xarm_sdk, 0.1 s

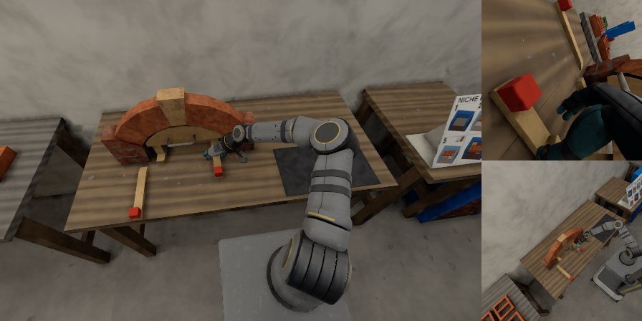R 540 175 54, 34 1 -94, -3 100 0, 48, tips 13 8 105, 18 70 106, 4 69 106. Base. Head -8 55. Camera 11 149 772, 57 -8 -82, -14 -99 0
arm.set_servo_cartesian([540.3, 175.1, 54.3, -180.0, 19.9, -178.3])
arm.set_gripper_position(511)
arm.move_thumb(13.1, 8.4, 104.7)
arm.move_index(17.6, 69.6, 105.5)
arm.move_middle(3.9, 69.4, 105.5)
base.move(0.0, 0.0, 0.0)
head.move(-8.1, 55.0)

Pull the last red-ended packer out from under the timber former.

arm.set_servo_cartesian([544.5, 176.0, 26.4, -180.0, 20.0, -177.8])
arm.set_gripper_position(425)
arm.move_thumb(13.1, 12.7, 104.2)
arm.move_index(17.6, 66.8, 105.0)
arm.move_middle(3.9, 67.6, 105.0)
base.move(0.0, -0.1, 0.0)
